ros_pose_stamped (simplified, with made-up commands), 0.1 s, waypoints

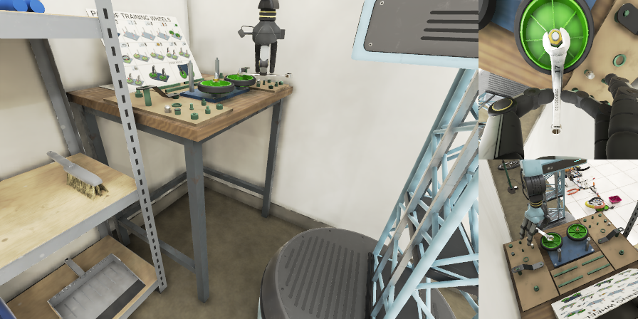R 510 -290 875, 2 -8 -100, 35 -93 8, 9, tips 0 -19 159, 30 94 176, 0 14 161, -30 94 176. Base. Camera 146 586 1012, 40 -78 -49, -88 -48 3
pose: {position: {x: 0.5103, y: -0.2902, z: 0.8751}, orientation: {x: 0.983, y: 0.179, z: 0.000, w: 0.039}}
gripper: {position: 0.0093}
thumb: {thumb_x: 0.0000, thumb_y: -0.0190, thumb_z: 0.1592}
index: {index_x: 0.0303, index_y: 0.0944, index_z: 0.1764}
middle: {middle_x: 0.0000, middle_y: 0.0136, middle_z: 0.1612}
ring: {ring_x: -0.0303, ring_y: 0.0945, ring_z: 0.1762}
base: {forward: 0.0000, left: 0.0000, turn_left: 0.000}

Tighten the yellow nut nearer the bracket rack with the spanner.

pose: {position: {x: 0.5108, y: -0.2889, z: 0.8759}, orientation: {x: 0.983, y: 0.180, z: 0.001, w: 0.040}}
gripper: {position: 0.0000}
thumb: {thumb_x: 0.0000, thumb_y: -0.0102, thumb_z: 0.1545}
index: {index_x: 0.0303, index_y: 0.0952, index_z: 0.1759}
middle: {middle_x: 0.0000, middle_y: -0.0030, middle_z: 0.1507}
ring: {ring_x: -0.0303, ring_y: 0.0952, ring_z: 0.1757}
